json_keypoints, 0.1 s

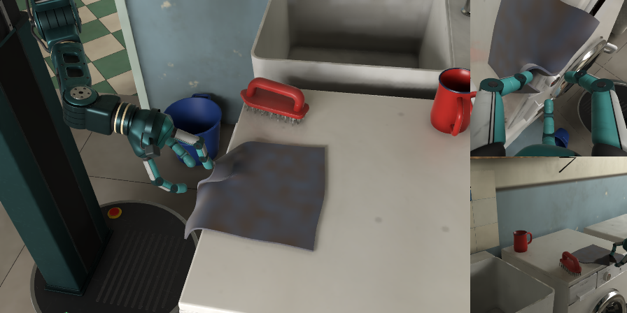R 370 -145 30, 60 2 -80, -80 -3 -60, 61, tips 0 -39 152, 34 19 152, -34 19 152. Camera 672 -850 807, -20 68 -70, 97 22 -7
{"arm": {"points": [298.4, -147.1, 126.1, 402.7, -144.2, 54.2, 337.4, -146.4, 5.6], "thumb": [0.0, -39.3, 152.3], "index": [33.6, 19.4, 152.3], "middle": [-33.6, 19.4, 152.1]}}

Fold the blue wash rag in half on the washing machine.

{"arm": {"points": [325.8, -152.8, 169.2, 408.3, -148.9, 75.4, 344.9, -151.2, 45.7], "thumb": [0.0, -32.3, 150.3], "index": [25.6, 14.4, 150.3], "middle": [-25.6, 14.4, 150.1]}}
